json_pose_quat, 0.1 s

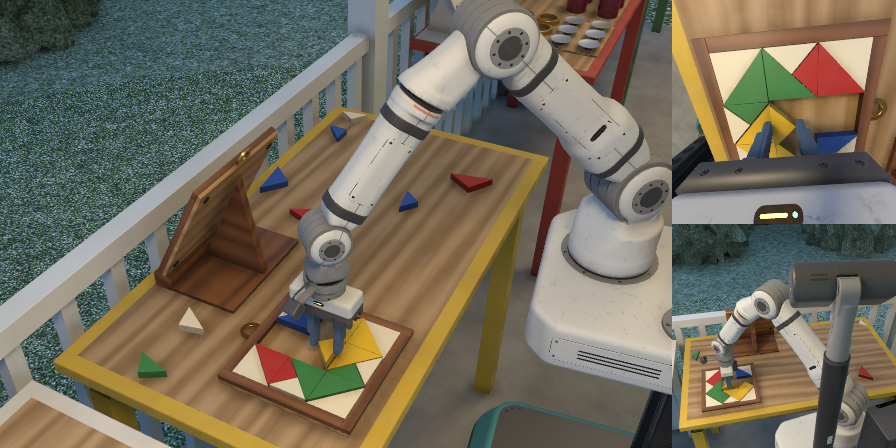R 476 318 52, 0 0 -100, 99 -13 0, 33. Base. Camera 142 1140 960, 29 -75 -60, -94 -35 -1
{"arm": {"position": [0.476, 0.318, 0.052], "rotation": [0.001, 0.751, 0.660, 0.002], "gripper": 0.033}, "base": [0.000, 0.000, 0.000]}

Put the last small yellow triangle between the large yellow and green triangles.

{"arm": {"position": [0.476, 0.318, 0.049], "gripper": 0.029}}
